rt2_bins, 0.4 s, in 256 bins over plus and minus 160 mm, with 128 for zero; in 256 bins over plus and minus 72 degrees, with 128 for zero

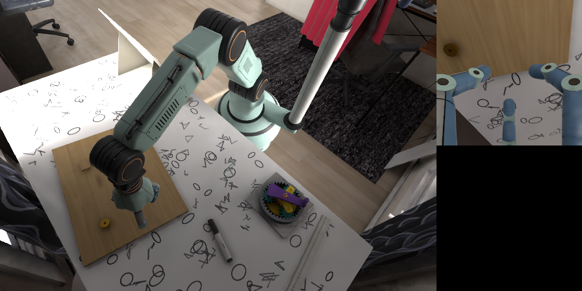R 560 -11 105, -1 0 -100, -38 93 0, 58, tips 0 -36 147, 33 19 147, -33 19 147. Base. Camera 686 252 753, -54 -26 -80, -54 84 9

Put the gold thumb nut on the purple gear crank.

0 162 86 118 128 128 123 174 128 131 127 124 125 127 134 125 127 128 128 128
